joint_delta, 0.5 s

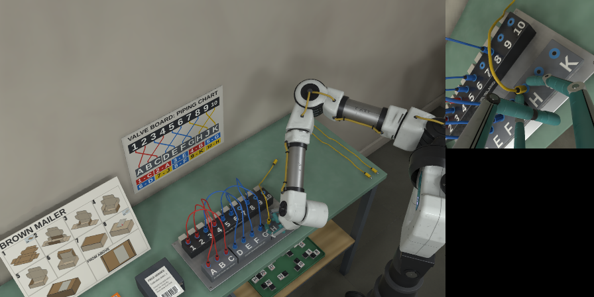R joints 94 13 -118 114 -125 92 133, 470 -66 71, 51 -32 -80, -73 33 -60, 48, tips 0 54 154, 16 9 200, -17 10 201. Torso joints 396. Base. Camera 272 938 1565, 23 -63 -74, -95 -32 -2

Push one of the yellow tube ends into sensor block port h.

R511543520502533453456499t500500500i499500499m500501499 T502 B500500500
